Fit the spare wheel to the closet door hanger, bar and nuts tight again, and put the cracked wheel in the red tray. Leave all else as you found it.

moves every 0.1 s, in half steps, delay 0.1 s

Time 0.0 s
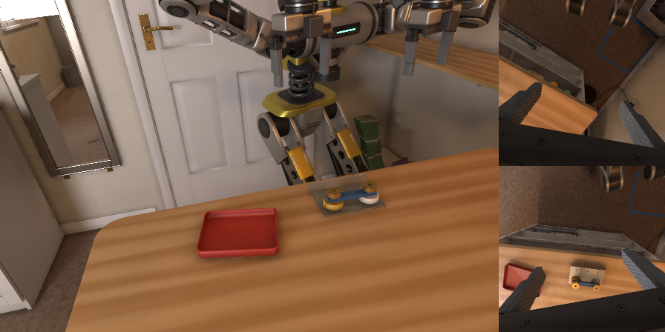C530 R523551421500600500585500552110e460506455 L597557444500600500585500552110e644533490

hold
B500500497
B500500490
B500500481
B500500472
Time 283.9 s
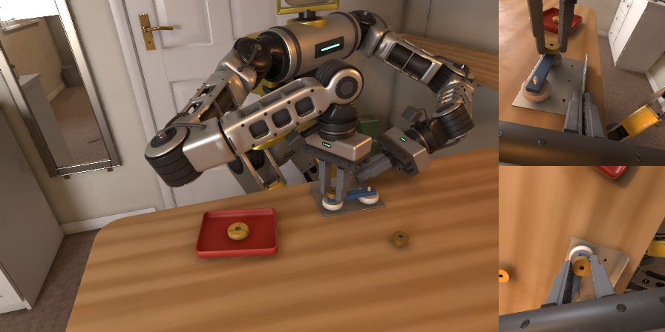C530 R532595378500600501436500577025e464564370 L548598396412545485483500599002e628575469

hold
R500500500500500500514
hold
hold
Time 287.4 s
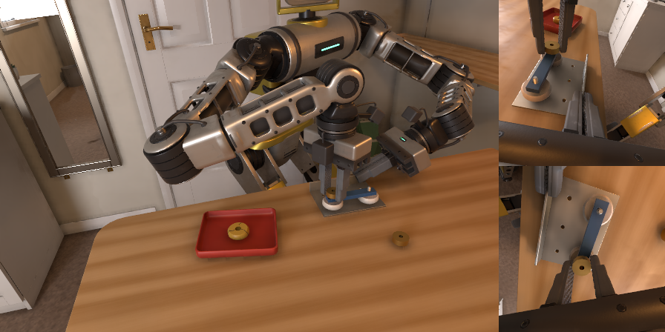C530 R532595378499600499564500423025e464562370 L548598396412545485483500599002e628575469

hold
R500500500500500500496
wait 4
R500500500500518500500
R500500500500550500500
R500500502500572500500
R500500502500578500500
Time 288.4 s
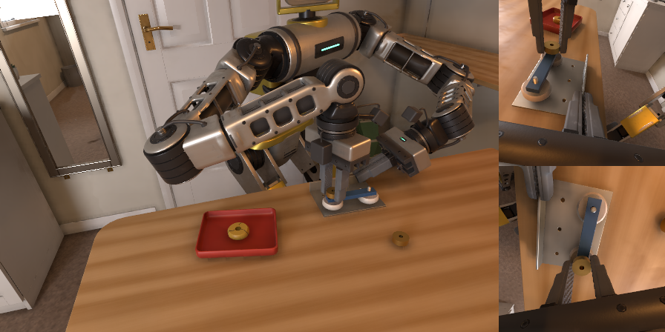C530 R532595378499600499543500410025e464562370 L548598396412545485483500599002e628575469

R500500500500578500500
R500500500500578500500
R500500500500578500500
R500500500500486500500
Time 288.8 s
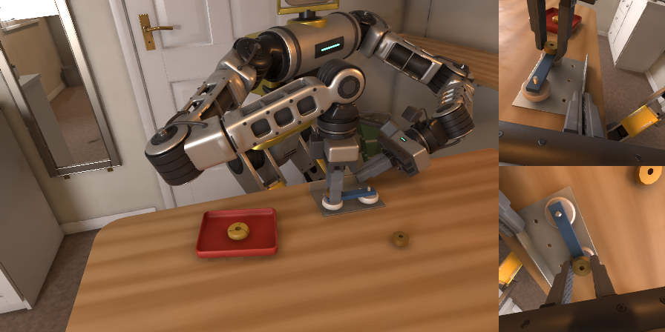C530 R532595378499600500492500400026e464563370 L548598396412545485484500599003e628575469

hold
hold
hold
hold
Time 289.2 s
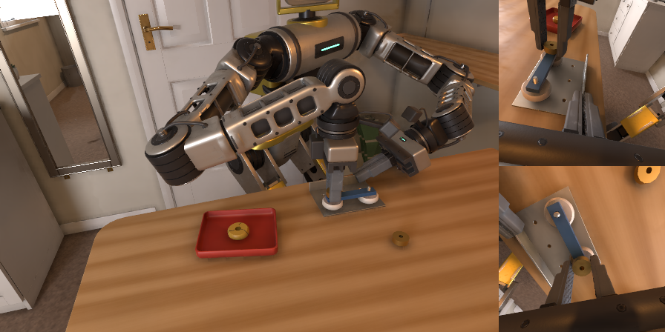C530 R532595378499600500498500400025e464563370 L548598396412545485483500599003e628575469

R500500500500500500515
R500500500500500500514
hold
hold
hold
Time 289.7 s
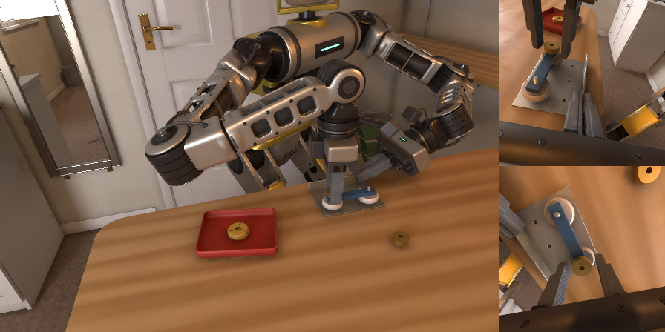C530 R532595378499600500498500400039e464563370 L548598396412545485483500599002e628575469

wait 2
R500500500500476500500
R500500500500430500500
R502500498500400500500
R502500498500392500500
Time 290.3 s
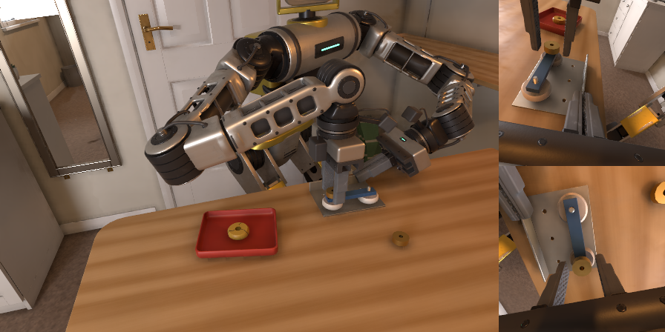C530 R532595378499600500533500405039e464562370 L548598396412545485483500599002e628575469

R502500500500392500500
R500500500500416500500
R500500500500460500500
hold
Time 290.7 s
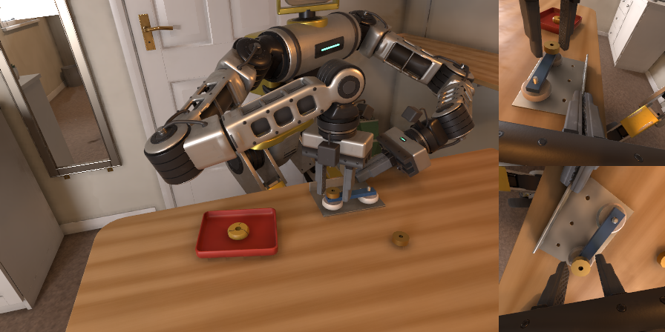C530 R532595377499600499585500447039e464562370 L548598396412545485483500599002e628575469

hold
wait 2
R500500500500500500496
hold
R500500500500500500496
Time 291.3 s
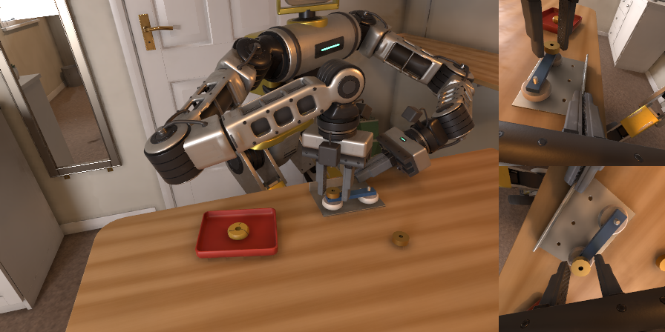C530 R532595378499600499586500448035e464562370 L548598396412545485483500599002e628575469

hold
R500500500500500500496
hold
R500500500500500500496
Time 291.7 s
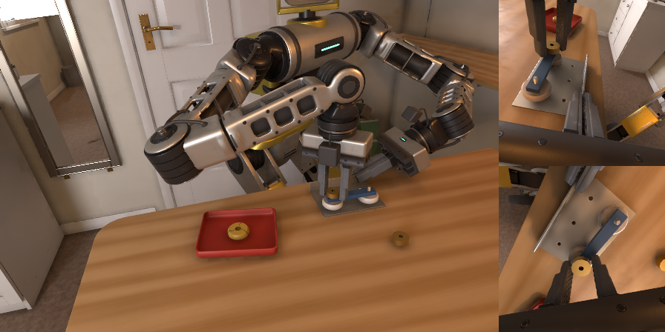C530 R532595378499600499586500448028e464562370 L548598396412545485483500599003e628575469

hold
R500500500500500500496
hold
R500500500500500500496
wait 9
R500500500500504500500
R502500500500514500500
R502500500500520500500
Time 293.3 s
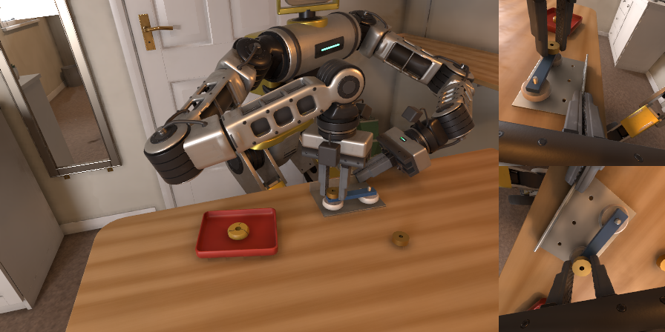C530 R532595378499600499585500448025e464562370 L548598396412545485483500599003e628575469

R500500500500522498500
R500500498500522498500
R500500500500522500500
R500500500500522500500
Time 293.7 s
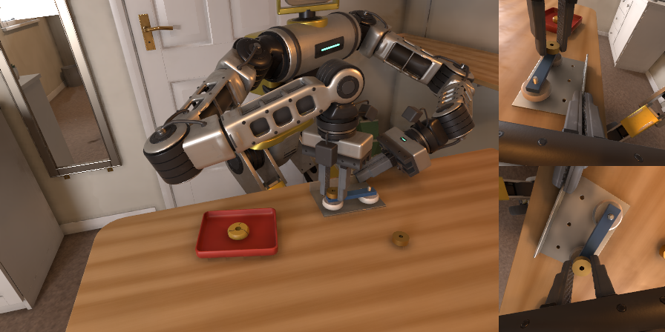C530 R532595378500600499576500435025e464562370 L548598396412545485483500599002e628575469

R502500500500522500500
R500498500500524500500
R500498500500522500500
R500500500500496500500
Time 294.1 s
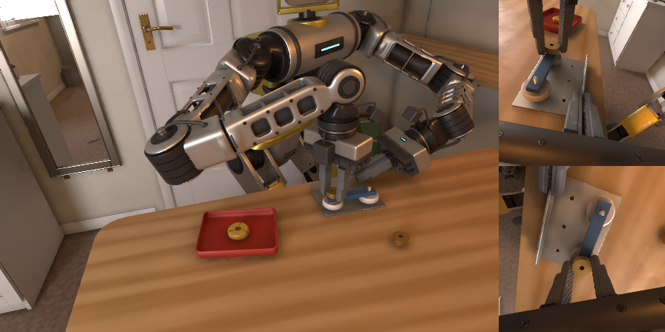C530 R532595378499600500564500423026e464562370 L548598396412545485483500599002e628575469

hold
hold
hold
hold
R500500500500500500515
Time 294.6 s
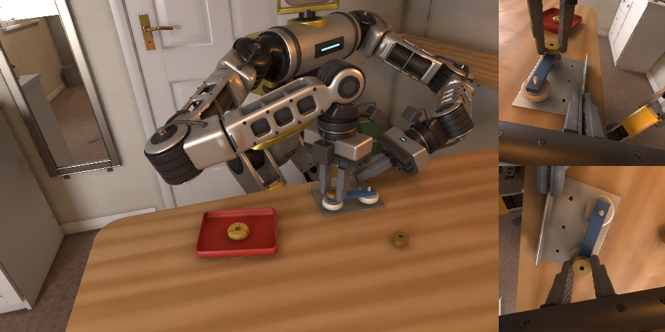C530 R532595378499600500565500424025e464562370 L548598396412545485483500599003e628575469

R500500500500500500514
hold
hold
hold
R500500500500482500500
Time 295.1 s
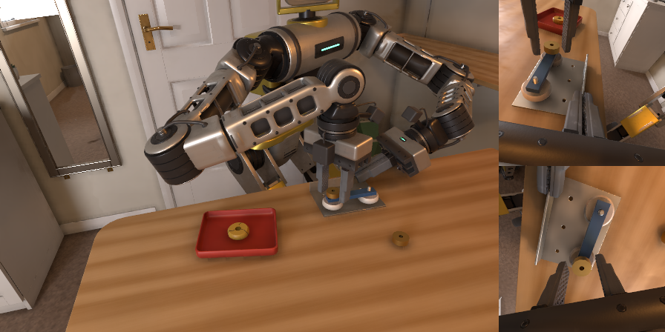C530 R532595378499600500565500424039e464562370 L548598396412545485483500599003e628575469

R500500500500448500500
R500500500500444500500
R500500500500472500500
R502500498
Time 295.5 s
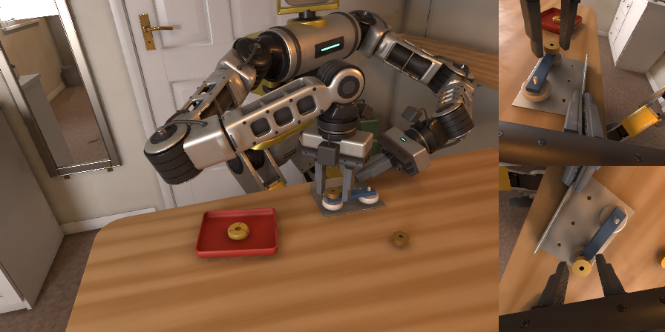C530 R532595378499600499585500447039e464562370 L548598396412545485483500599002e628575469

R502500498500500500500
R500500500
hold
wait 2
R500500500500500500461
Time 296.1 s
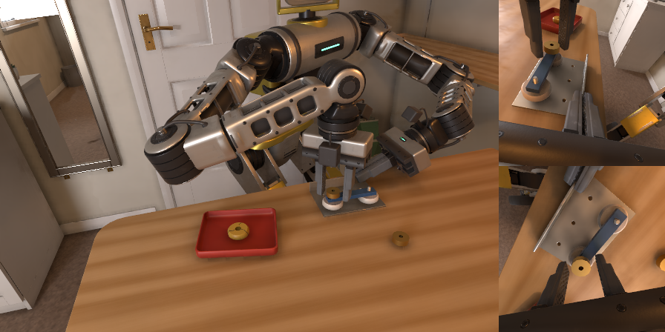C530 R532595377499600499585500448039e464562370 L548598396412545485483500599002e628575469

hold
hold
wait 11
R500500500500504500500
R500500500500514500500
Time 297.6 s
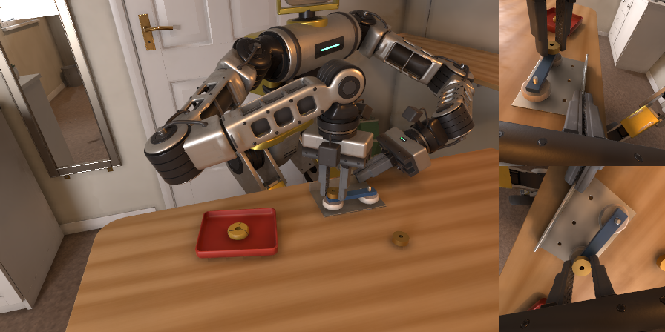C530 R532595378499600500585501448024e464562370 L548598396412545485483500599002e628575470

R500500500500520500500
R500500500500522500500
R500500500500522500500
R500500500500518500500
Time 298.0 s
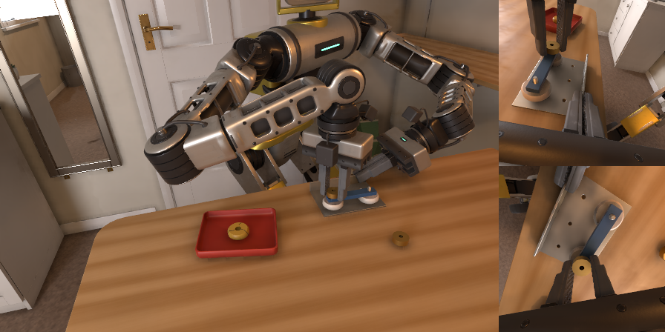C530 R532595378499600500578501437025e464562370 L548598396412545485483500599002e628575469

R500500500500512500500
R502500500500508500500
R500500500500508500500
R500500500500510500500
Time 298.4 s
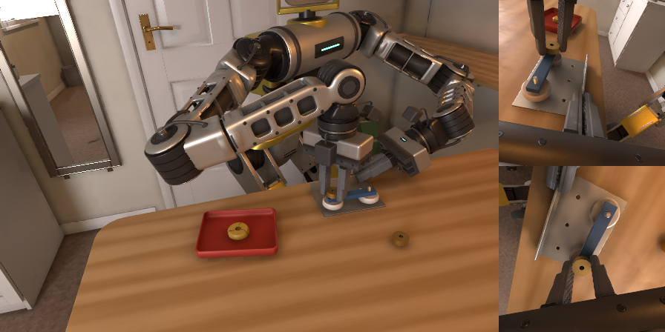C530 R532595378499600500572501431025e464562370 L548598396412545485484500599002e628575469

R500500500500510500500
R500500500500508500500
R500500500500508500500
R500500500500500500500
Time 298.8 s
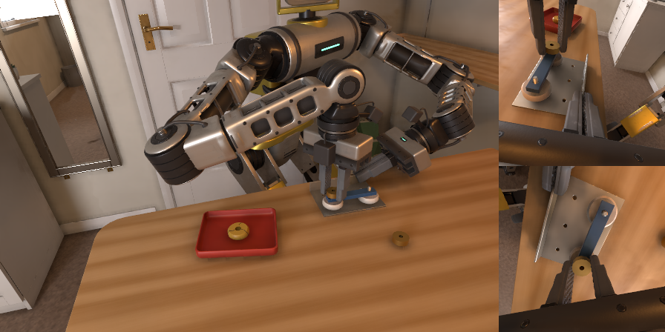C530 R532595378499600500569501427025e464562370 L548598396412545485484500599002e628575469

hold
hold
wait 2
R500500500500498500515
hold
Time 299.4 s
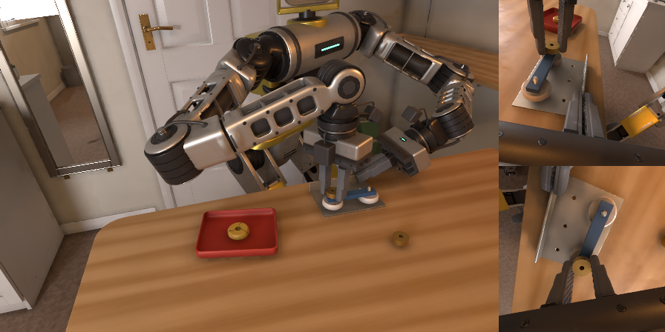C530 R532595378499600500569501428025e464562370 L548598396412545485483500599002e628575470

hold
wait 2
R500498500
R500496500e498490498
R500494500e498488498
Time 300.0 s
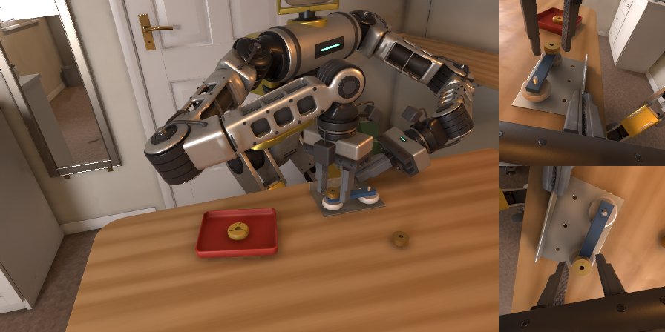C530 R532595378499600500570501428040e464562370 L548598396412545485483500599002e628575469

R500490500e498488498
R500486500e498484496
R500482500500502498500e500482496
R502482498502506498500e500490498
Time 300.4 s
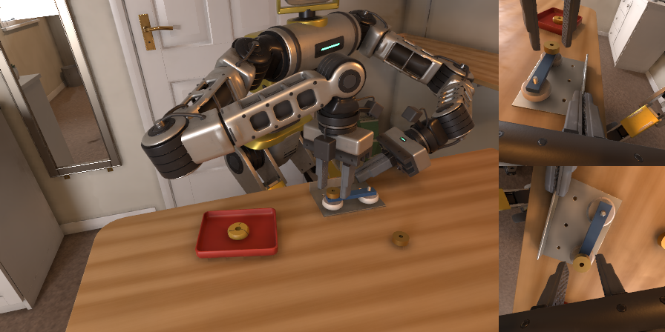C530 R532592378499600500569500428040e464559369 L548598396412545485483500599002e628575469

R504484494502510500500e504490496
R510492488500514500500e508486494
R514498482500516500500e510492494
R519500479500516500500e516494492
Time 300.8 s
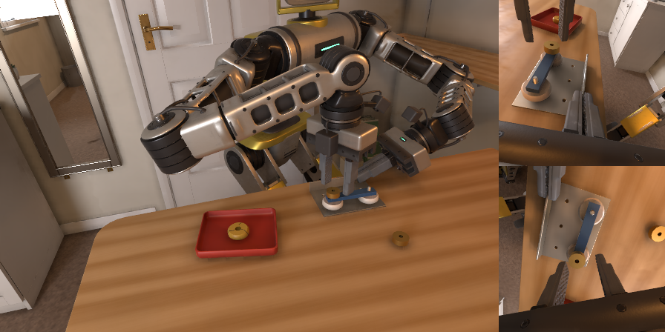C530 R533589376500600500563500422040e465556368 L548598396412545485483500599002e628575469

R521500475500518500500e518496493
R523500475500518500500e516494492
R523500475500516500500e516496492
R523502475498516500500e520500493
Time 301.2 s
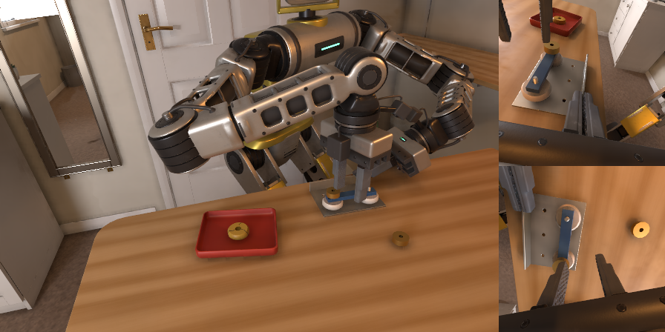C530 R538589370500600501552501415040e469555366 L548598396412545485483500599002e628575469

R523502475498516500500
R523500475500516500500e520494493
R523500475500516500500e520486493
R523500475500516498500
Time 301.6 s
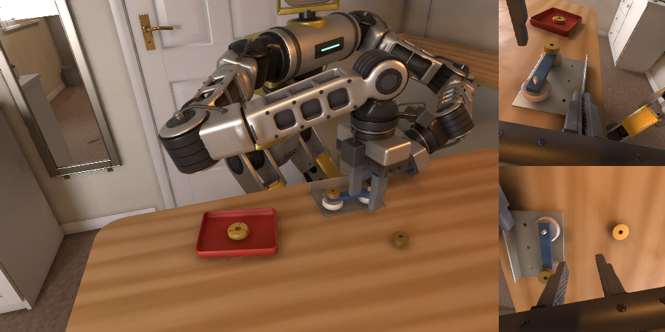C530 R543590364499600501541501409040e473554365 L548598396412545485483500599002e628575469

R523500475500516498500
R523500475498516500500
R523502475498516500500
R521508477500514500500
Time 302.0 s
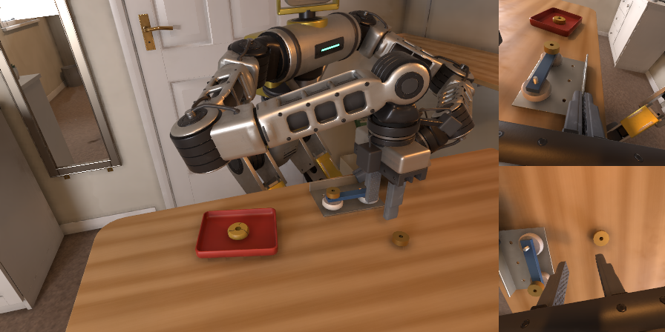C530 R548590359500600500529500404040e478554363 L548598396412545485483500599002e628575469

R521512477500512500500
R521516479500512500500
R518520483500510500500
R512522486498506500500
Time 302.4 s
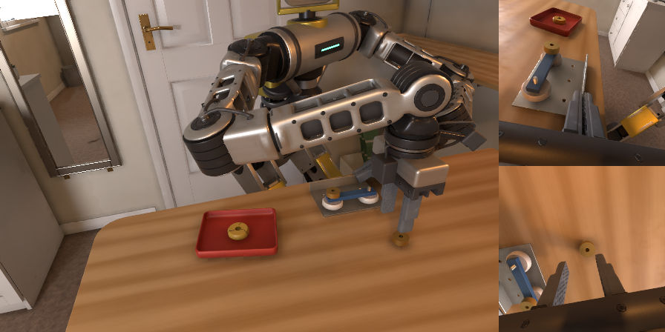C530 R553593354500600501520501402040e483555363 L548598396412545485483500599002e628575469

R508522492498504500500
R504522498
R502520500
R500516500
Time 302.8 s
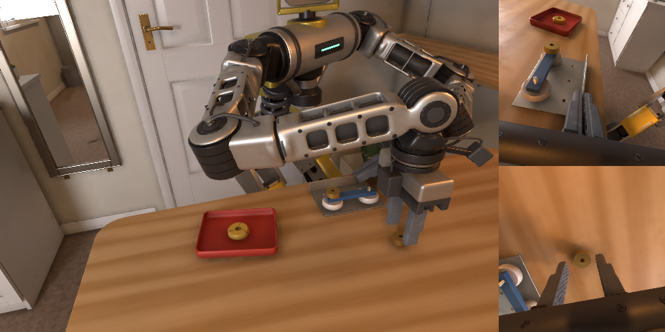C530 R554598352500600500517500401040e485557363 L548598396412545485483500599002e628575469

R500510500
R500506500
R500504500
hold
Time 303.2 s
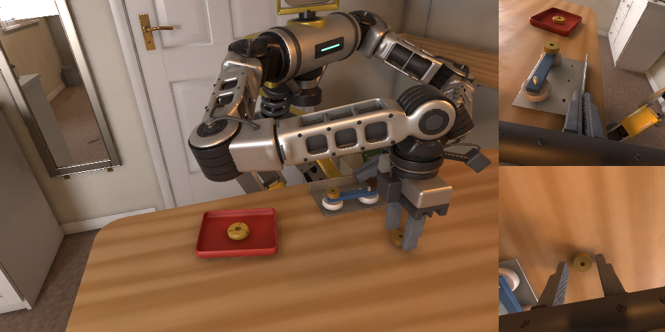C530 R554600352500600500517500401040e484558363 L548598396412545485483500599002e628575469

hold
hold
R500502498500496500500
R502504498500492500500
R502506498500494500500
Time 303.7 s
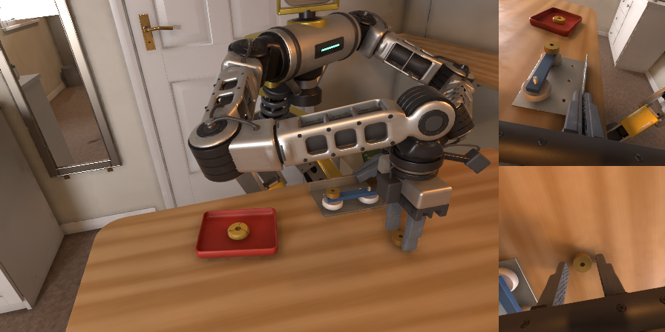C530 R554600352500600500518500402040e484558363 L548598396412545485483500599002e628575469

R502504500500496500500
hold
hold
hold
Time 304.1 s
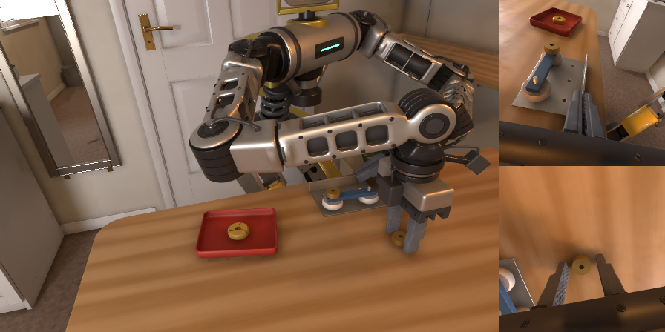C530 R555601352500600500522500402040e484558363 L548598396412545485483500599002e628575469

R500500500500500500460
hold
hold
hold
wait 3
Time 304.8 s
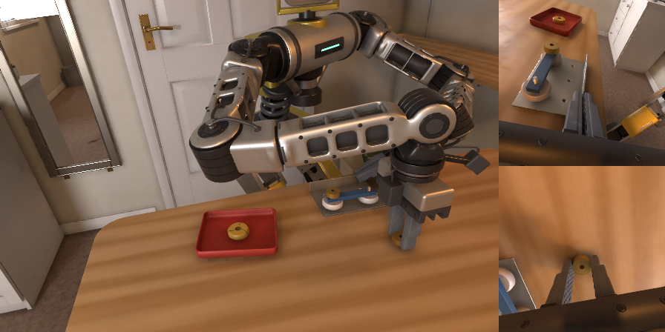C530 R555601352500600500522500402025e485558363 L548598396412545485483500599002e628575469

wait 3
R500498500
R500496500
R500492500
R500486502
R500482502
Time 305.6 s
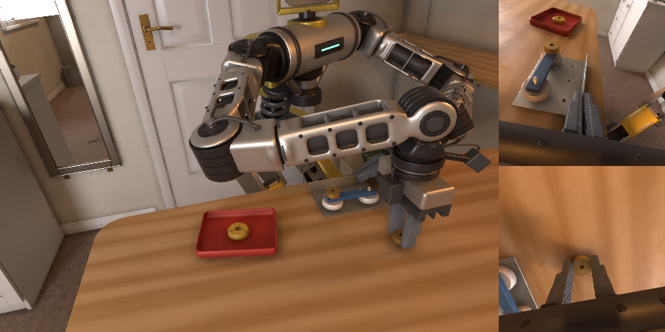C530 R555600352500600500522500402025e485558363 L548598396412545485483500599002e628575469

R498478504
R498474508
R498474514
R495478522
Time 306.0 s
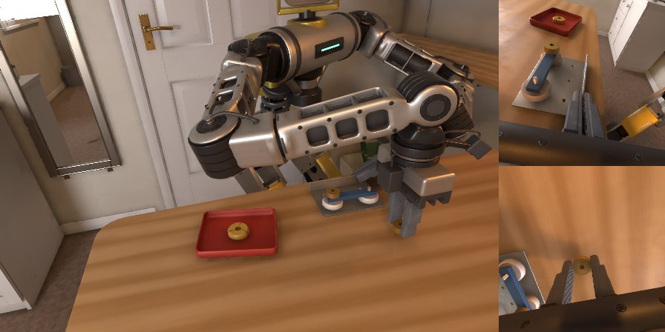C530 R554595353500600500522500402025e485556363 L548598396412545485483500599002e628575469

R493482528
R493486532e490488500
R495490534e488478498
R493492536502500500500e492488500
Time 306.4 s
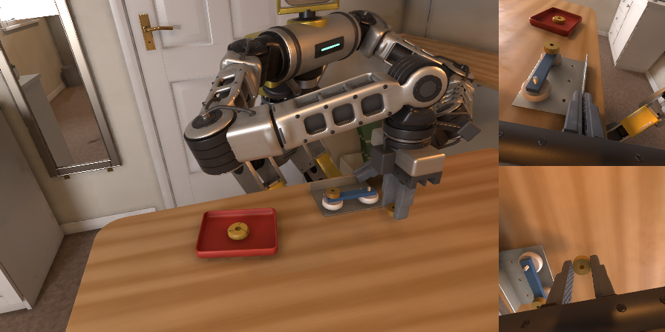C530 R553591360500600499522499402025e483554362 L548598396412545485483500599002e628575469

R491492536e494500502
R493494534e494496500
R493496534e494498500
R493496536
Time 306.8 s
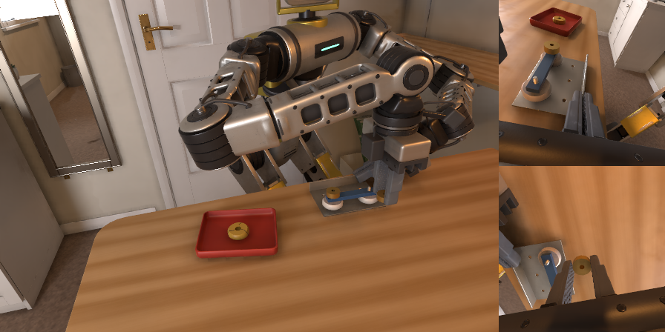C530 R551589369500600500522500402025e482552362 L548598396412545485483500599002e628575469

R493498536
R493504534
R493506530
R495506528
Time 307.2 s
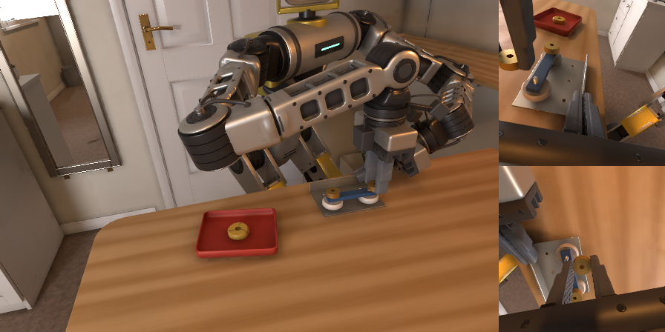C530 R550590375500600500522500402025e481553363 L548598396412545485483500599002e628575469

R495506524
R498506518
R498506512
R500504508
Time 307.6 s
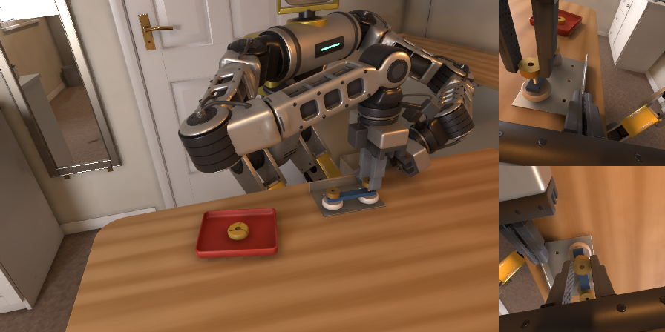C530 R549591380500600500522500402025e481553363 L548598396412545485483500599002e628575469

R500502504
R500502502
hold
hold
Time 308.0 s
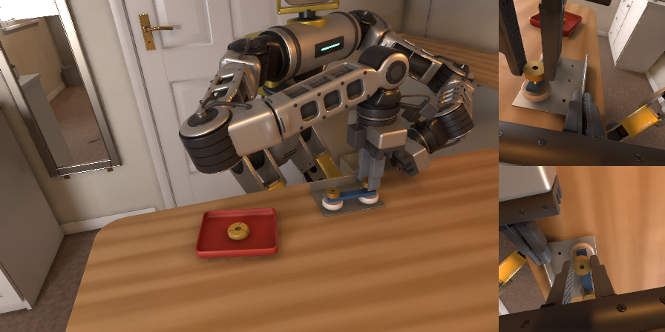C530 R549592381500600500522500402025e482554363 L548598396412545485483500599002e628575469

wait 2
R502500498
R504500498
hold
R500502500
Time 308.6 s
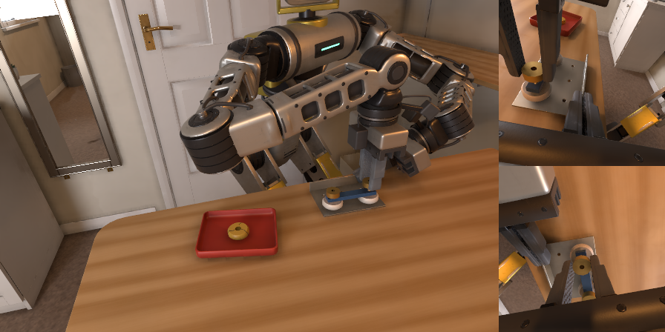C530 R550592381500600500522500402025e482554363 L548598396412545485483500599002e628575469

R500504500
R500504500
R500504500
hold
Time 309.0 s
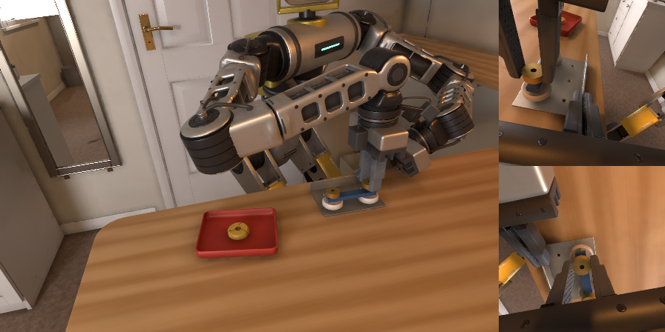C530 R550592381500600500522500402025e482554363 L548598396412545485483500599002e628575469

R500502500
R500504500
hold
R500504500
R500500500 L500500500
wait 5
R500500500500504500500
